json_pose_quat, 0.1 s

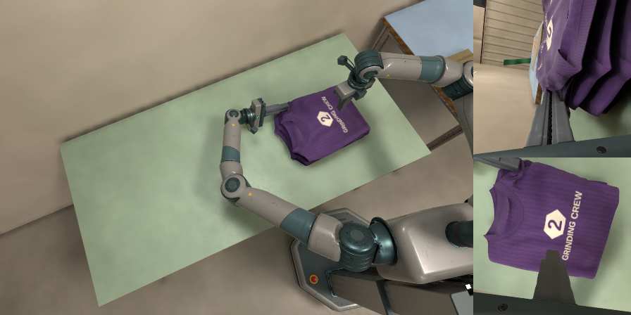R 579 81 241, -1 1 -100, 28 -96 -1, 0. L 710 248 79, 16 -97 -21, -35 14 -92, 3. Base. Camera 108 555 1234, 33 -3 -94, -19 -98 -3
{"right": {"position": [0.579, 0.081, 0.241], "rotation": [0.005, -0.990, -0.141, 0.002], "gripper": 0.000}, "left": {"position": [0.710, 0.248, 0.079], "rotation": [0.055, 0.189, -0.753, 0.628], "gripper": 0.003}, "base": [0.000, 0.000, 0.000]}

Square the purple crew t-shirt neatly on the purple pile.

{"right": {"rotation": [0.005, -0.990, -0.141, 0.001]}, "left": {"position": [0.700, 0.246, 0.077], "rotation": [0.057, 0.189, -0.754, 0.627], "gripper": 0.000}}
